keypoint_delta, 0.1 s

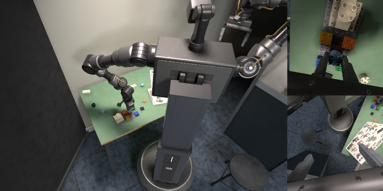R 492 596 914, -10 98 -19, -89 0 45, 110. L -101 1214 897, 0 100 0, -50 0 86, 30. Base. Camera 2022, 1 76 65, 100 -1 0

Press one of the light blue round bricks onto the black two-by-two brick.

R500500500 L499501503515500474484500526 B500500500
